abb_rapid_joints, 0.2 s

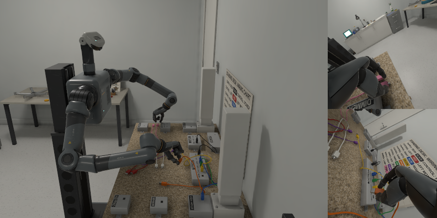R joints -7 42 4 107 -104 47 108, 538 -261 135, 55 -3 -84, 48 83 28, 4, tips 18 31 124, 24 58 125, 6 45 63, -14 43 56. L joints 48 78 -78 69 -83 96 9, 397 482 36, -2 13 -99, 99 12 0, 9, tips 17 -29 123, 25 -64 125, 6 -44 75, -13 -40 66. Torso joints 648. Base. Camera 497 -1399 808, -3 94 -34, 100 3 0
T_ROB_R: MoveAbsJ [-7.3,41.6,4.3,106.6,-103.7,46.5,107.9], vmax, fine, tool0;
T_ROB_R: g_MoveTo 3.8;
T_ROB_R: Set_thumb [18.5,31.0,123.7];
T_ROB_R: Set_index [24.5,57.8,124.8];
T_ROB_R: Set_middle [5.6,44.8,63.3];
T_ROB_R: Set_ring [-13.6,43.0,56.2];
T_ROB_L: MoveAbsJ [47.8,77.7,-78.0,69.1,-83.0,95.8,8.8], vmax, fine, tool0;
T_ROB_L: g_MoveTo 8.9;
T_ROB_L: Set_thumb [16.6,-28.7,123.4];
T_ROB_L: Set_index [25.1,-64.4,125.0];
T_ROB_L: Set_middle [5.6,-43.8,74.8];
T_ROB_L: Set_ring [-13.1,-40.5,66.3];
Set_torso [647.7];
Set_base [0.0,0.0,0.0];

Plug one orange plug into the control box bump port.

T_ROB_R: MoveAbsJ [-5.5,39.3,2.6,102.6,-99.4,43.8,94.8], vmax, fine, tool0;
T_ROB_R: g_MoveTo 0.0;
T_ROB_R: Set_thumb [20.4,42.1,121.7];
T_ROB_R: Set_index [23.5,48.9,121.8];
T_ROB_R: Set_middle [5.6,44.8,63.2];
T_ROB_R: Set_ring [-13.4,42.4,56.5];
T_ROB_L: g_MoveTo 9.1;
T_ROB_L: Set_thumb [16.7,-28.8,123.4];
T_ROB_L: Set_index [25.7,-64.8,124.3];
T_ROB_L: Set_middle [5.6,-43.7,74.3];
T_ROB_L: Set_ring [-13.2,-40.5,66.4];
